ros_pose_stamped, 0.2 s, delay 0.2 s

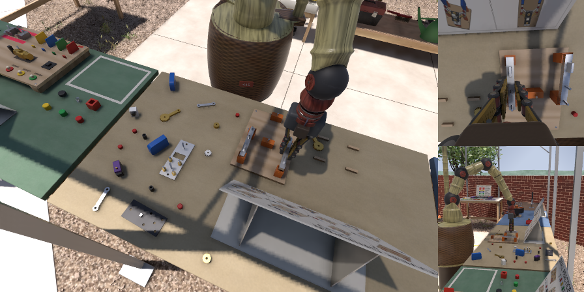R 564 127 921, 1 0 -100, -32 -95 0, 15. Base. Camera 950 -89 1501, -55 -1 -83, -7 100 4
pose: {position: {x: 0.5637, y: 0.1267, z: 0.9207}, orientation: {x: 0.987, y: -0.163, z: 0.004, w: 0.001}}
gripper: {position: 0.0150}
base: {forward: 0.0000, left: 0.0000, turn_left: 0.000}

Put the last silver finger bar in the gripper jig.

pose: {position: {x: 0.5634, y: 0.1263, z: 0.9115}, orientation: {x: 0.987, y: -0.163, z: 0.004, w: 0.001}}
gripper: {position: 0.0072}
base: {forward: 0.0002, left: 0.0001, turn_left: 0.000}
